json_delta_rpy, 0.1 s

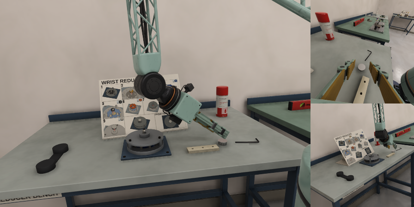R 138 -448 70, -76 -21 -62, -26 97 0, 60. Base. Camera 428 221 367, -8 -97 -25, -99 9 -6

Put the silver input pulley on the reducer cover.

{"arm": {"position": {"x": -2.5, "y": -0.4, "z": -2.0}}}
